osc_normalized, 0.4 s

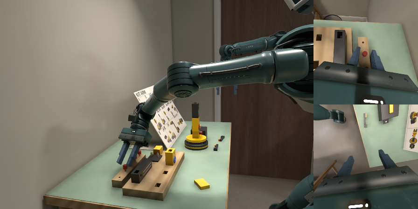R 432 -269 981, 0 0 -100, 95 31 0, 74. L 566 361 821, -5 70 -71, 100 6 -1, 33. Base. Camera 3 922 1164, 58 -79 -18, -81 -58 -5

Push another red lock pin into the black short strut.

[0.000, 0.000, 0.000, 0.000, 0.000, 0.000, -0.34, -0.001, 0.002, -0.040, 0.000, 0.000, 0.000, 0.41, 0.000, 0.000, 0.000]
